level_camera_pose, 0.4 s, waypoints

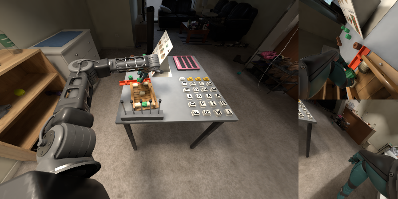R 409 394 -280, 0 100 0, 89 0 45, 96, tips 15 -12 123, 21 106 124, 4 106 125, -13 107 122. L -67 474 620, -44 89 -11, 17 -4 -99, 16, tips 16 -25 124, 15 -67 125, 6 -45 63, -10 -44 55. Base. Head 63 49. Camera 556, 0 75 66, 100 0 0
R602599180500600500589500545096t500500500i500500500m500500500r500500500 L483619405456589489517496401016t500500500i500500500m500500500r500500500 B500500500 E500500

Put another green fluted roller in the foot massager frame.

L485616403472596493517497401001t500487497i502512498 E499500
